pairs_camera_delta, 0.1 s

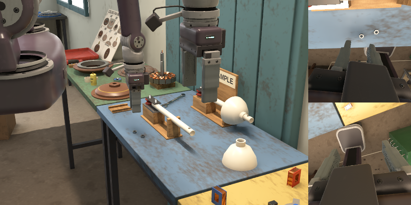R 88 -30 748, 2 94 35, 27 33 -91, 94. L -63 13 1274, 2 94 35, 19 34 -92, 38. Camera 1368, -2 -94 -35

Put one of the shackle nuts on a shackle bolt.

R: position x=+0 y=+0 z=+0 | L: position x=-2 y=+18 z=+2 rotation rx=-0.1 ry=-8.3 rz=-3.5
